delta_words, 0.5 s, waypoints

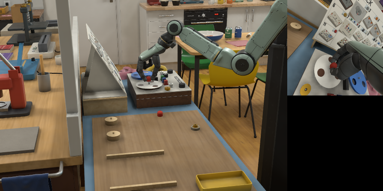R 14 531 1728, 0 100 0, -100 0 7, 13, tips 19 41 148, 31 74 150, 8 72 149, -14 52 67. Base. Camera 656, -1 34 94, 100 2 0

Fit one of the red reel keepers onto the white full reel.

R right 4 down 12 close 13t501513496i497490497m500495498r500500500 B500500500
